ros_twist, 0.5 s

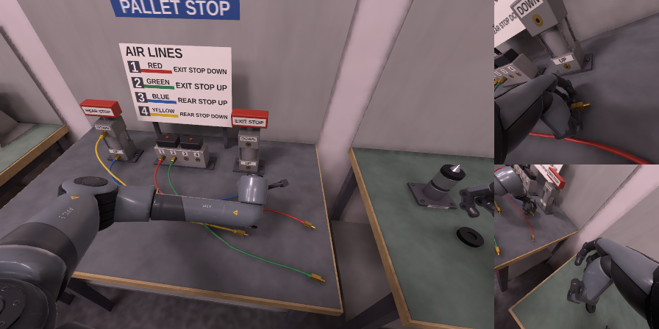R 432 -346 269, 0 0 -100, 90 44 0, 15, tips 17 24 108, 26 68 109, 6 44 75, -13 40 67. L 601 109 -1, 12 -15 -98, -81 -59 -1, 2, tips 16 -34 106, 25 -60 107, 6 -45 64, -14 -42 57. Base. Head 14 44. Camera 130 20 618, 70 17 -69, 24 -97 0

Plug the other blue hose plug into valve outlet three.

right_twist: {linear: {x: 0.000, y: 0.000, z: 0.000}, angular: {x: 0.00, y: 0.00, z: 0.00}}
right_gripper: {position: 0.015}
right_thumb: {thumb_x: 0.000, thumb_y: 0.000, thumb_z: 0.000}
right_index: {index_x: 0.000, index_y: 0.000, index_z: 0.000}
right_middle: {middle_x: 0.000, middle_y: 0.000, middle_z: 0.000}
right_ring: {ring_x: 0.000, ring_y: 0.000, ring_z: 0.000}
left_twist: {linear: {x: 0.000, y: 0.001, z: 0.006}, angular: {x: 0.00, y: 0.00, z: 0.00}}
left_gripper: {position: 0.000}
left_thumb: {thumb_x: -0.001, thumb_y: 0.010, thumb_z: 0.006}
left_index: {index_x: 0.000, index_y: -0.008, index_z: 0.007}
left_middle: {middle_x: 0.000, middle_y: 0.000, middle_z: -0.002}
left_ring: {ring_x: 0.000, ring_y: -0.002, ring_z: 0.000}
cmd_vel: {linear: {x: 0.000, y: 0.000}, angular: {z: 0.000}}
head: {pan: 0.00, tilt: 0.00}
